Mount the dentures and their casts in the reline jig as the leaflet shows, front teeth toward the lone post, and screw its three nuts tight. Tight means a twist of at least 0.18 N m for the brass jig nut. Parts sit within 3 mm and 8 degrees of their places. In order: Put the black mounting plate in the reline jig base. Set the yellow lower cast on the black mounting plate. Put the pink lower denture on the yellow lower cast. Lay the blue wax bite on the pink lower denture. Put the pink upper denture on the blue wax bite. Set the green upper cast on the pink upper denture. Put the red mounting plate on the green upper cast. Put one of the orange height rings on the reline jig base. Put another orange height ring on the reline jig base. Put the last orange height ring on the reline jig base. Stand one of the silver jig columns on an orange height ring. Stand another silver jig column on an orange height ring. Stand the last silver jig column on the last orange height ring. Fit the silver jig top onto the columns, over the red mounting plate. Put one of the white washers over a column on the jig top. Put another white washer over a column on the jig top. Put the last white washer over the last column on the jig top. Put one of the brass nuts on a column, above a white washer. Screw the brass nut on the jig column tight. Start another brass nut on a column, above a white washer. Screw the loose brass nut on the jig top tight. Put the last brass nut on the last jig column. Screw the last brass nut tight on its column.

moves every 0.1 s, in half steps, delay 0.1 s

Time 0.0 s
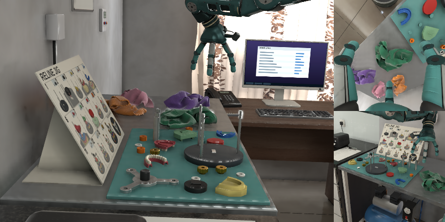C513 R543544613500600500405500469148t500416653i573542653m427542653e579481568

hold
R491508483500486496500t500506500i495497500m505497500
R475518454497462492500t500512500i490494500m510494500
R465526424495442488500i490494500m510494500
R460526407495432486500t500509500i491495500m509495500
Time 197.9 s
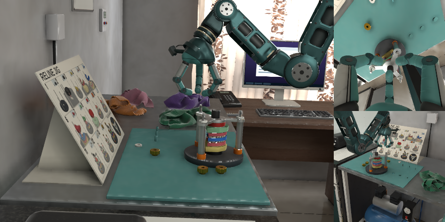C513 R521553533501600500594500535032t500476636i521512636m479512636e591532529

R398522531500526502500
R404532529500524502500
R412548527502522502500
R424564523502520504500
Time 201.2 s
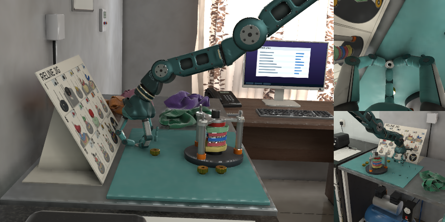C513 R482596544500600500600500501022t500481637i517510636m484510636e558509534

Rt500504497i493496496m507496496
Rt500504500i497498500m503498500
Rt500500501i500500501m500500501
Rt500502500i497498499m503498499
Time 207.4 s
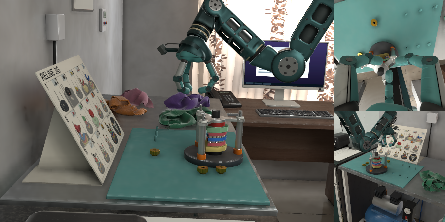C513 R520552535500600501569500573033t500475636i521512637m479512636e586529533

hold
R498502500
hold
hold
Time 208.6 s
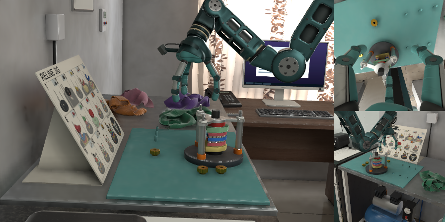C513 R520552535500600500569500572127t500427655i562536655m438536655e586529533

hold
hold
R480490492498498500500t500510500i495497500m504498500
R458486485498494500500t500513500i490494500m509495500
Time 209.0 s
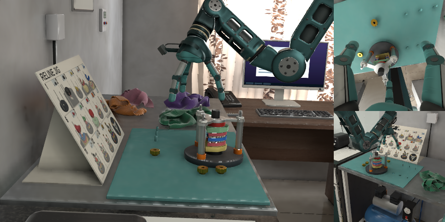C513 R520552535500600500569500572148t500415653i573542653m427542653e586529533

R442514479500490500500i490494500m510494500
R436552477500490500500t500507499i491495499m509495499
R438574477498490502500t500505499i491495499m509495499
R442582479498490502500t500505500i491495500m509495500
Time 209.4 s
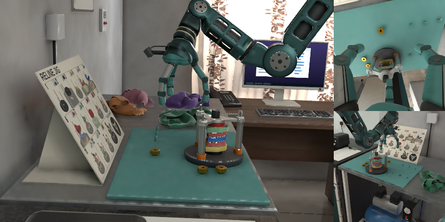C513 R509555531500600500565500576126t500429653i562536653m438536653e579526532

R448584481500492502500t500505500i490494500m510494500
R456586483502494502500t500507500i489494500m511494500
R468578484502496502500t500508500i490494500m510494500
R478564488502496502500t500508500i490494500m510494500
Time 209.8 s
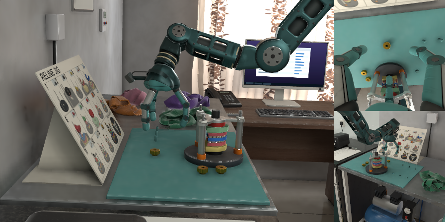C513 R498573527501600499560500580104t500436652i550529653m450529653e572522531

R490538494t500508500i490494500m510494500
Rt500508500i490494500m510494500
Rt500508500i490494500m510494500
Rt500510500i490494500m510494500
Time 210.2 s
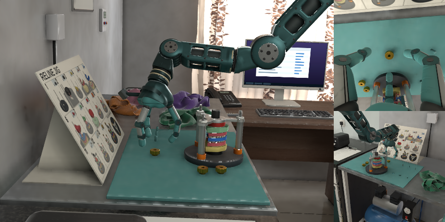C513 R495582525500600500558499581079t500446652i539522653m461522653e570520530

Rt500512500i489494500m511494500
Rt500512500i495497500m505497500
Rt500512500i495497500m505497500
Rt500512500m503498500
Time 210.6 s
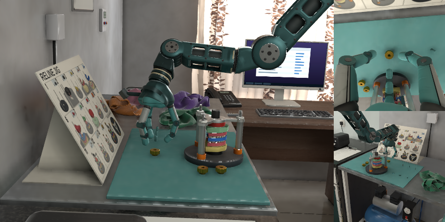C513 R495582525500600500558500581053t500459653i528516653m472516653e570521530

Rt500503499i494496498m506496498
Rt500511496i482490493m518490493
Rt500503500i499500500m501500500
Rt500509498i493496497m507496497
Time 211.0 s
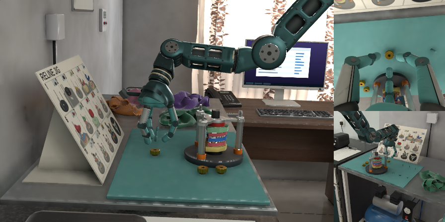C513 R495582525500600500558500581036t500469651i521512651m479512651e570521530

R500504500t500499502i509505503m491505503
R502522500
R504538500i507504503m493504503
R504544498t500498501
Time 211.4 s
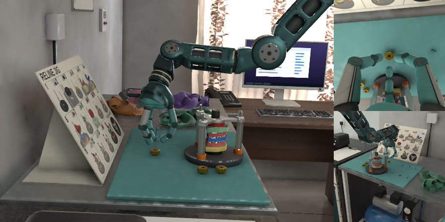C513 R495584525500600500558500581034t500473652i521512651m479512651e570521530

R500540498
R500524500
R500508500
hold
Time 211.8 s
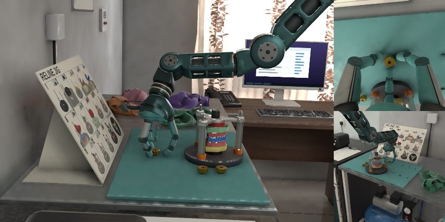C513 R495592525500600500558500581039t500472653i524514653m476514653e569520530

hold
R500502500500502500500t500506500i495497500m505497500
Rt500511500i490494500m510494500
R500502500500502500500t500504499i495497498m505497498
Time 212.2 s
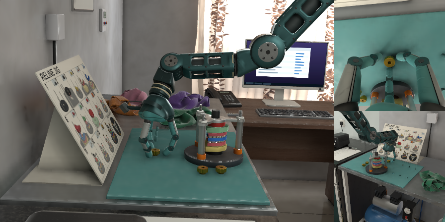C513 R495592525500600500559500581039t500472653i524514653m476514653e569520530

Rt500509496i487493494m515491494
R498502500t500513494i484491491m518490491
Rt500508497i491495496m509495496
Rt500509497i490494496m509495496
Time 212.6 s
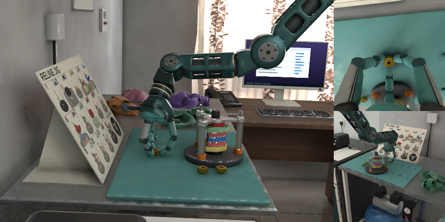C513 R495592525500600500559500580022t500480651i517510651m484509651e569520530

R502494500t500510496m510494495
R498466500i489493495
R494436500i488493494m511493494
R496414500t500511495i487492494m512493494
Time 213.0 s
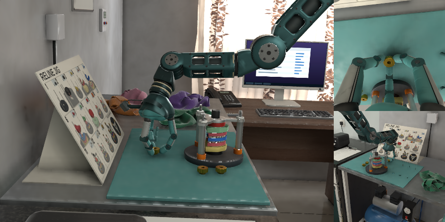C513 R495589525500600500559500580021t500480652i517510651m485509651e570520530

R500402500498500500500t500513494i486491492m514491492
R502398500t500514493i484490491m515490491
R504400502i485490491
R502412502502500498500i485490491m515490491
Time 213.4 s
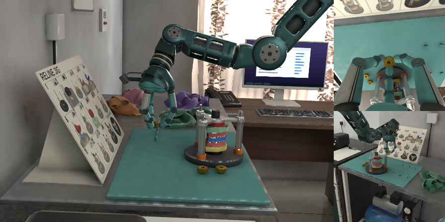C513 R495569525499600499559501580021t500480652i516509651m485509651e570521530

R502432502i485490492m515490492
R500462500i485490492m515490492
Ri485490492m515490492
Ri485490491m515490491
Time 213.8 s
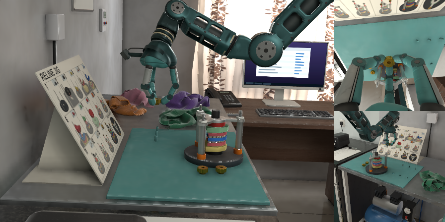C513 R495555525500600500559500580021t500480652i516509651m485509651e568519530

Ri485489492m515490491
Ri485489492m515490491 B499500500
Ri485489492m515490491 B491500500
Ri485489492m515490491 B476500500
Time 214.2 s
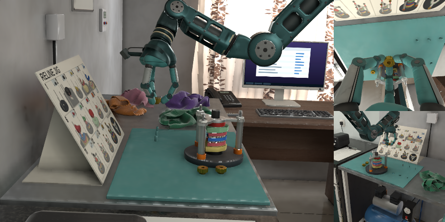C513 R495555525500600500559500580021t500480652i516509652m485509651e568518531

Rt500514494i485489491m514490491 B461500500
Ri485489491m514489491 B452500500
Ri486489491m514489491 B452500500
Ri486489491m514489491 B459500500
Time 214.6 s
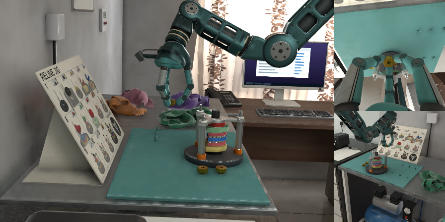C513 R509555525500600500559500580021t500480652i516509652m485509651e582518530

Ri486489491m514489491 B473500500
Ri486489492m514489491
Ri487489492m514489491
Ri487489492m514489491
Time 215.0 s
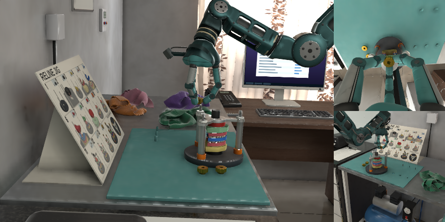C513 R524554524499600500559500580021t500480652i516509651m485509651e595519530

Ri487488492m514489491
Ri487488492m514489491
Ri487488492m514488491
Ri487488492m514488491
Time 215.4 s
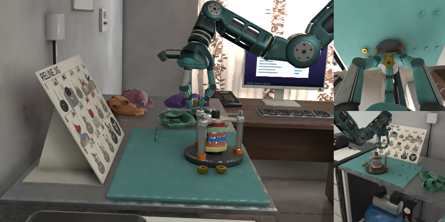C513 R521555524500600500559500580021t500480652i516509651m485509651e594518530

Ri487488492m514488491
Ri487488492m514488491
Ri487488492m514488491
R506496508500494500500i487488492m514488491
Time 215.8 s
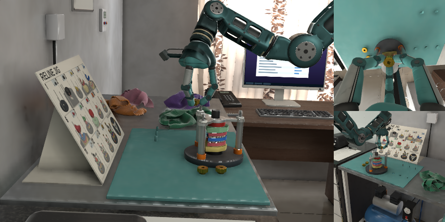C513 R522555524500600500559500580021t500480652i516509651m485509651e594518530

R516488532500476500500i488487492m514488491
R525482556500462500500i488487492m513488491
R523484562498458500500t500515493i488487492m513488491
R517488552498464500500i488487492m513488491
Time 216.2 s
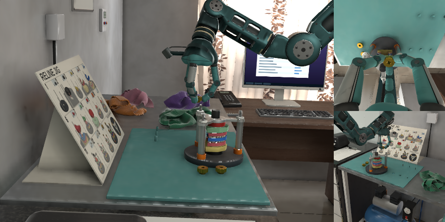C513 R525553530500600500546500589021t500480652i516509651m485509651e593517533

R508494528500480500500i488487492m513488491
R504496508i488487492m513488491
Ri488487492m513487491
Ri488487492m513487491
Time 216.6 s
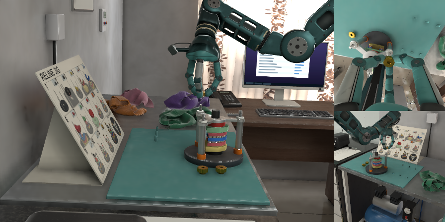C513 R527551537499600500530501595020t500480652i516509651m485509651e593516537

Ri488487492m513487491
Ri488487493m513487491
R500500502i489487493m513487491
Ri489487492m513487491
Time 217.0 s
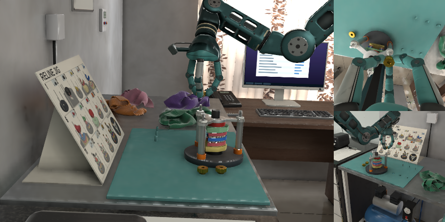C513 R527551537499600500531500595021t500480652i516509652m485509651e592516537

Ri488487492m513487491
Ri488487492m513487491
Ri489487492m513487491
Rt500516492i489487492m512487491
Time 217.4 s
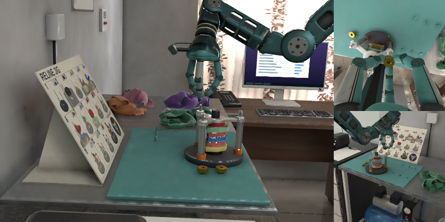C513 R527551537499600500531500595021t500480652i516509652m485509651e592516537

R500510502i489486492m512487491
R502524504i489486492m512487491
R502528504t500515493i489486492m512487491
R500524502i489486492m512487491
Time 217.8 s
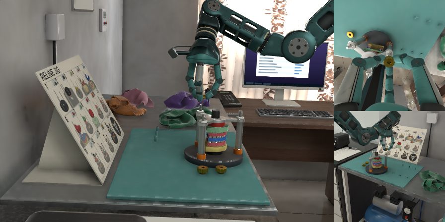C513 R527554538500600500531500595021t500480652i516509652m485509651e593516537

R500520500i489486492m512487491
R500518500i489486492m512487491
R500516500i489486492m512487491
R498516500500502500500t500514493i489486492m512487491
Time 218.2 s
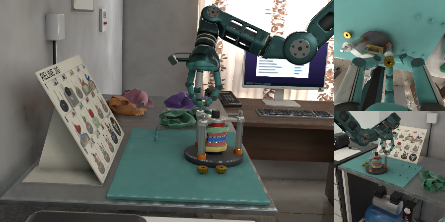C513 R527558538499600500531500595021t500480652i516509652m485509650e594517537

R498510500500532500500i489486493m512487492
R498504500500574500500i490486492m512487491
R498500500500598500500t500515493i490486493m512487492
R498498502502604502500i490486493m512487491
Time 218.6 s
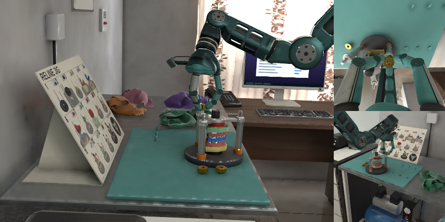C513 R528561538500600500562500578021t500480652i516509651m485509651e598521536

R498500502502604502500i490486493m512486491
R498500502500604502500i490486493m513486491
R498498502500574502500i490486493m513486491
R496498504500532500500i491486493m513486491
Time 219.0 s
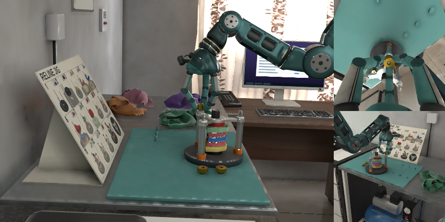C513 R527561537499600500599501515021t500480652i516509651m485509651e605526530

Rt500515493i490486493m513486491
R498498504t500516493i490486493m513486491
Rt500514493i490490494m513489492
Rt500506498i496494498m505494497
R498500504502500500500t500499500i501500500m500500501
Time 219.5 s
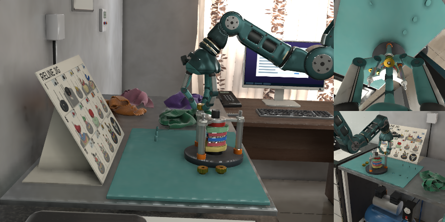C513 R527560537500600500600500507021t500481652i516509652m484509651e606526529

Rt500499500m499500500
R498500504500500500500t500498500i501501500m499501500
R498504502t500498500i502501500m499501499
R498506502500496498500t500496500i503502500m498501499
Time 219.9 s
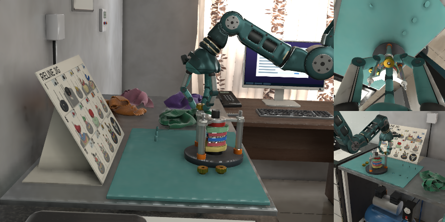C513 R527560538499600500600501506026t500478652i517510652m481511652e606526529

R498506500500466498500t500492500i508505500m493504499
R500504500500424498500t500492500i508505500m492505500
R500502502500400500500
R500500502498394500500m497502501
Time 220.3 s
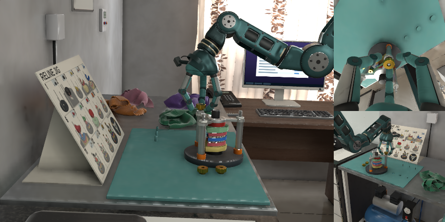C513 R527561538500600501591499542042t500470652i525514652m474515651e604525531

R500500500498394500500
R500498500498396500500
R510498510498426500500
R526498526500468500500
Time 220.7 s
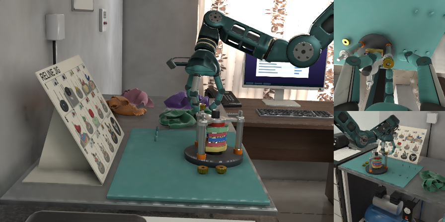C513 R527561538500600500537500593046t500469652i527515652m472516652e596519536

R520500524
R496500512
R478500512
R472500518t500506499
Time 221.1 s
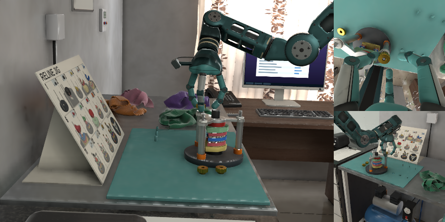C513 R529561541500600500530500596049t500465653i527515652m472516652e596518539

R464500507
R460500485500502500500t500508498
R474500472t500505499
R500500472t500499500
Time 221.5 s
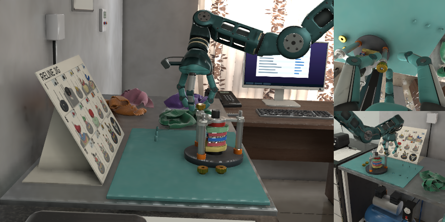C513 R522561540500600500530500595045t500471652i527515652m472516652e590514539

R508500470
R503500464m503498500
R513500468
R534502475m507496499
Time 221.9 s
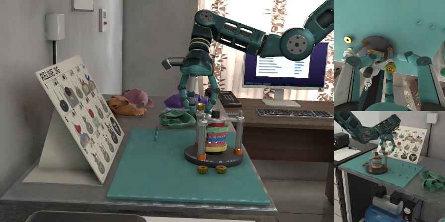C513 R523561535500600500530500595049t500469652i527515652m468518654e591515536

R538502495
R526500514m501499499
R522500522
R528500518m498501500
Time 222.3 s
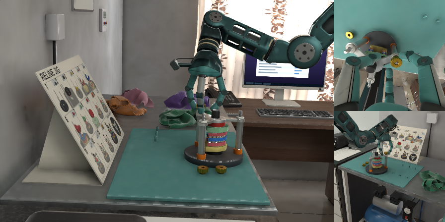C513 R529561534499600500530500595046t500469652i530517653m474515652e597520535

R518500526
R503500542i495497499
R485500536i498499500
R474500516
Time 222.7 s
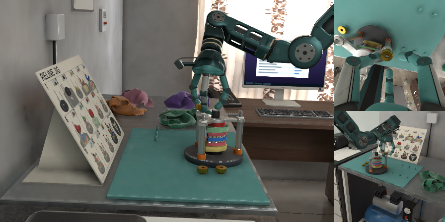C513 R532561541500600499530501595046t500467652i527515652m473516652e598520538

R468500512
R468502518t500505499
R466502506t500506499
R462502485t500507499
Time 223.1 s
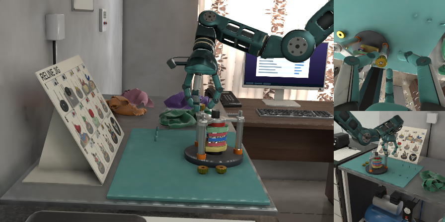C513 R526561543500600500530500595048t500465653i527515652m473516652e593516540

R478500468
R500498468t500499500
R508498470
R501498468m503498499
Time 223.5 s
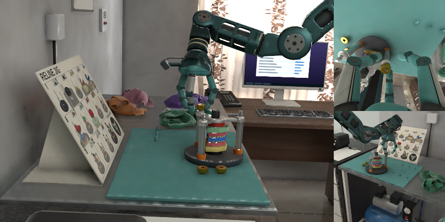C513 R523561538500600500530500595047t500470652i527515652m470518653e590514538

R508500486m505497499
R524502512m507496498
R526502522
R514500512m502499500
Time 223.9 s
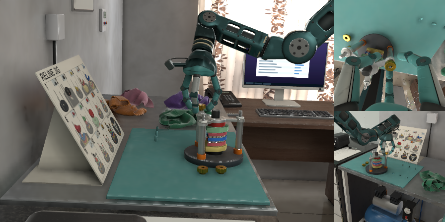C513 R526562537500600500530500595045t500468652i527515652m473515652e593517537

Rm499500500
hold
Rm499501500
hold
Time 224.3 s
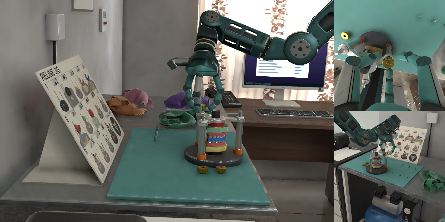C513 R527561538500600500530500595045t500468652i527515652m474515652e594518537

R506500504
R522500518
R528500526
R506500516
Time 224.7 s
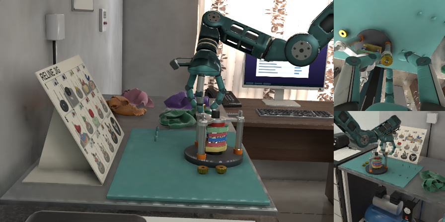C513 R530562540499600500530500595046t500468652i527515652m473515652e596519538

R482500508
R472500512t500504499
R470500512t500505499
R462502495t500506499
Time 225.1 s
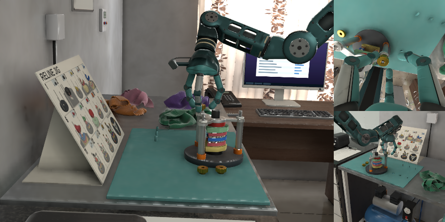C513 R527561542500600500530500595048t500465653i527515652m473515652e594517539

R466502474t500506499
R488498468t500501500
R506498470t500499500
R505498466
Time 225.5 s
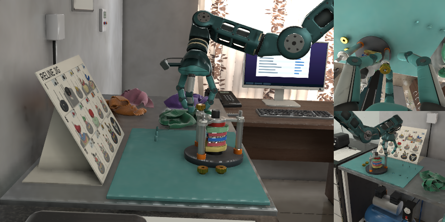C513 R522562538500600500530500595047t500470652i527515652m470518653e590514538

R503498466m504497499
R522500472t500499500m506497499
R538502483m506496499
R536502505m502499500
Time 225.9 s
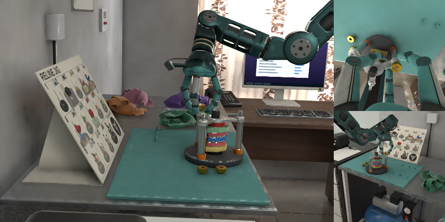C513 R526562532500600500530500595045t500469652i527515652m473516652e593517535

R524500520m499500500
R526502520
R526502520
R512502534i494497498
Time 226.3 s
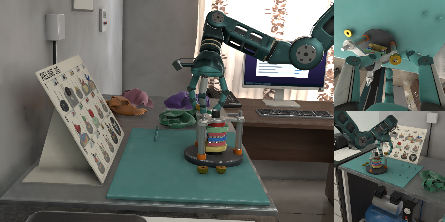C513 R531562535499600500530500595049t500469652i532518653m473515652e598521535

R495500542i493496498
R478498526i498499499
R472500510
R470500512i501501501
